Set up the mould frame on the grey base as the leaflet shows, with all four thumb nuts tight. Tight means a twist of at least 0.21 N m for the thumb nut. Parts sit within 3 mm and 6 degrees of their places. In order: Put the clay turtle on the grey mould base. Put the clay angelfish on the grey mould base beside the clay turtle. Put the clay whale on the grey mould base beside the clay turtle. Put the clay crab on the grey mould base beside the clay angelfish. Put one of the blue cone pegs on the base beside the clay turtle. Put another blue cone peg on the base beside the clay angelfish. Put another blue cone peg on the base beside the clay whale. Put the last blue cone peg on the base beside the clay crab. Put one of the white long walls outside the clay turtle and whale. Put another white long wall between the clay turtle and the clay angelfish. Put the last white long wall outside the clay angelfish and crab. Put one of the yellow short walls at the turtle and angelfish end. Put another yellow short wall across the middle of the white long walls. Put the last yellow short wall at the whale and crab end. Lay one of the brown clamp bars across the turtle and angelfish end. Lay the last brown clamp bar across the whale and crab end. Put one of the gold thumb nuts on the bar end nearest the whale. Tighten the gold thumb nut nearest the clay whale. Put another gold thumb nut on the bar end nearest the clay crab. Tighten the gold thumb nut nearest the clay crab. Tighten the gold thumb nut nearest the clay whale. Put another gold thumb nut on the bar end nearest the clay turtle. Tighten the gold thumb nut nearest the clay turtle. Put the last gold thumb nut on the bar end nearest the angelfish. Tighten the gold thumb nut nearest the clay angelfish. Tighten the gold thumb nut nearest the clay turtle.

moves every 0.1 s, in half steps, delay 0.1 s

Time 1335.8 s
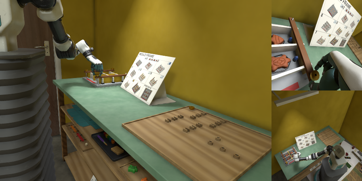C516 R431568577500600500600500499020t516522624i516571625m507543570r490540561l478539555e405526499

R499502496500386500500m499500504l500500502
R500500498500382500500t499500500m500500503r500500502l500501503
R498500498502382500500m500500502
R498500500502382500500r500500502l501500502
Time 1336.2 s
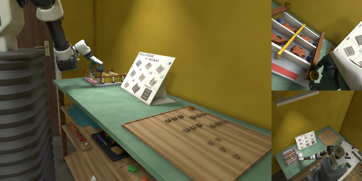C516 R431568577500600500570500571020t515522624i516571625m506543573r490540563l478540558e416537482

R498500500500380502500r500500502l501500501
R498500500500382502500m500500501r500500502
R498500498500382502500r500500502l500500501
R498500498500388502500l500499501
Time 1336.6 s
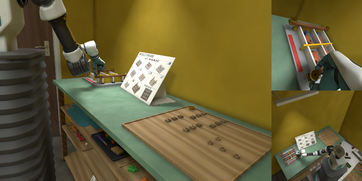C516 R431568577501600499506501600020t515522624i516571625m506543574r490540565l479540559e436537474

R500500500500392502500
R500500500500396502500
R500500500500400502500
R498500500498400502500
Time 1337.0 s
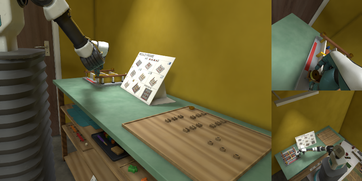C516 R431568576502600500438501579020t515522624i516571625m506543574r490540566l479539560e448528480

R500500502498400502500
R500498502498402502500
R498498500498410502500
R496498499498416502500
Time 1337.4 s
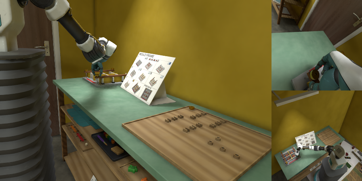C516 R432568577501600500403501525020t515522624i516571625m506543574r490540566l479539560e442519496

R496498499498436500500
R496498499500466500500
hold
hold
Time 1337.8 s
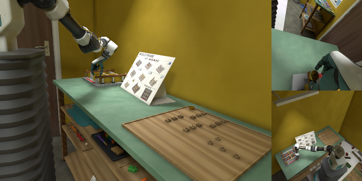C516 R431568577500600500400500496020t515522624i516571625m506543574r490540566l479539560e436512506

hold
R498502498500502500500t500504500i499495500
R500502498500504500500
R499502496500506500500i500495500
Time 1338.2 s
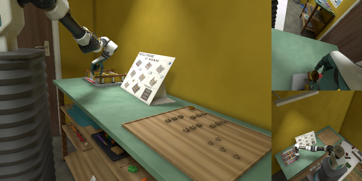C516 R431568577500600500400500498015t515525624i515568625m506543574r490540566l479539560e436512505

R500500498500508500500t500503500i500495500
R500500498500514500500t500503500i500494500
R500500498500528500500t500499500i500498499
R502502498500554498500t501510497i502488496m500500499r500500499l500500499
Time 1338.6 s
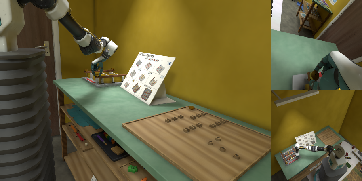C516 R431568577500600500401500512013t515526624i515566626m506543574r490540566l479539560e438515502

R502502498500578498500t503522493i504477491m500500497r500500497l501500497
R500500498500594500500t503529489i505470487
R500500498502598502500t503527490i505470487m500500497r500500497l501501497
R500500498502600502500i505470487m500500497r500500497l501500497
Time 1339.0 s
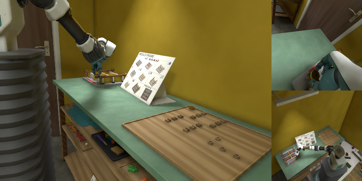C516 R431568577500600499421501561009t513529623i517565625m506543571r490540563l479539556e447524485

R500500498502600500500m500500497l500500498
R500500498500602500500t506526490m500500497r500500497l500500498
R500500498500604498500t505527490m500500497l500500498
R500502498500610498500m500500497r500501497l500501498
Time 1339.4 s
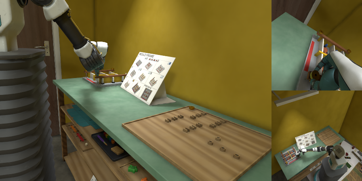C516 R431568577499600499487501599010t515529623i515565625m506543567r491540559l479539553e443533475

R500502498500616498500
R499500496500618498500m500500497l500501499
R499502496500620498500m500501498r499501499l500501499
R499502496499622496500
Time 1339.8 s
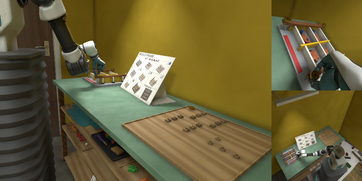C516 R431568577498600501563501578010t516529624i515564625m506544564r490541557l478541552e423539477

R499502496497622496500
R498502498498620498500t502527490m500501499r500501499l500501499
R498502498498620498500
R498502498500620498500
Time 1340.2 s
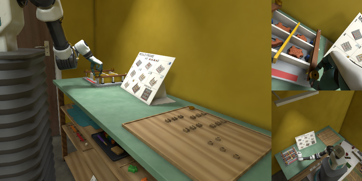C516 R431568577499600500600501506011t517529624i515564625m506545563r490542556l478542551e408531492

R498500498500608498500
R498500498500590500500
R500502498500576500500
R500502498500562500500
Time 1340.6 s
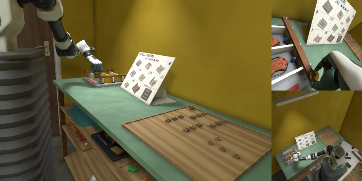C516 R431568577500600501585500447011t516529624i515564625m506545563r490542556l478542551e403515508

R499500496498538500500
hold
hold
R498502498t501525491i505474489r500501500
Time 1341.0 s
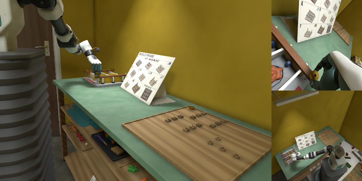C516 R431568577500600500579500439011t516528624i515564625m506545563r490542556l478542551e403508513

Rt500512497i502488496
Rt500499500i500501500r500499500
Rt500497500i500502500r500499500
Rt500496500i500504500
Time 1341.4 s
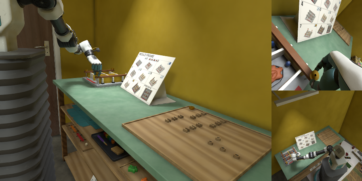C516 R431568577500600500579500439015t515526624i515566625m506545563r490542556l478542551e403508514

Rt500494500i500506500m500499504r500499502l500499501
Ri500506500m500499506r500499506l501498505
Rt500497500i500503500m500500506r500499505l500499504
Rm500500506l501498504
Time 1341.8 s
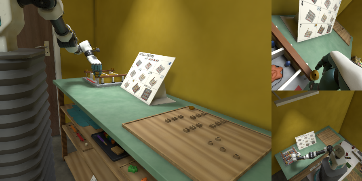C516 R431568577500600500579500439022t515521624i515572625m506544568r490541561l478540555e403508514

Rm500500505r500500502l501498503
Rt500501500m500499504r500500502l501499503
R500496498502494500500m500500502r500500502
R500490498500484500500r500500502
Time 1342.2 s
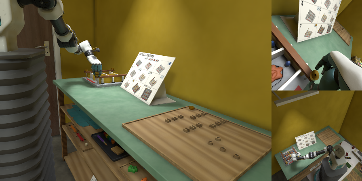C516 R431568577500600500580500440021t515521624i515572625m507543573r490541563l479539558e403509513

R498486498500476500500m500500501r500500502l500500501
R498480498500470500500r500500502l500500501
R497480496500468500500l500500501
R500478498500466498500
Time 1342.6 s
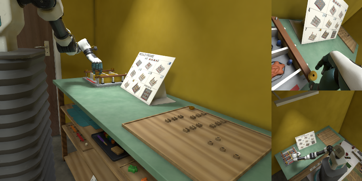C516 R431564577500600500590500456021t515522624i515572625m507543574r490540566l479539559e404516508

R500478498500464498500
R498476498500462500500
R498480498500468500500
R500484498500474500500
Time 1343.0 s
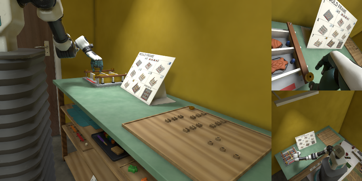C516 R431560577500600500598500479021t515522624i515572625m507543574r490541566l479539559e405522502

R500490498500484500500
hold
hold
hold
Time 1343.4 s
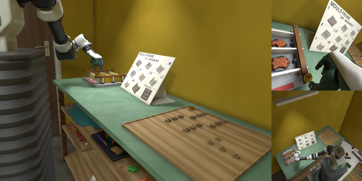C516 R431558577500600499599500486021t515522624i515572625m507543574r490541566l479539559e405524501

hold
B496498498
B491494495
B485490492
B479486490
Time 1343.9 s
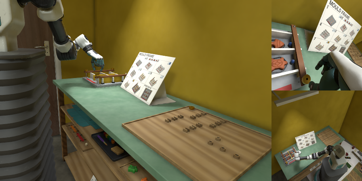C516 R437558572500600499599500484021t515522624i515572625m507543574r490541566l479539559e409524498

B473483487
B469479484
B465477481
B461475480
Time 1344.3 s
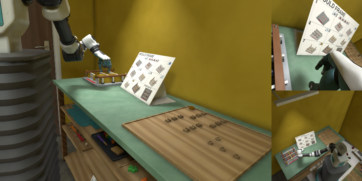C516 R453558560500600499598500480021t515522624i515572625m507543574r490541566l479539559e423524486

B457473478
B455471477
B454470476
B453470475
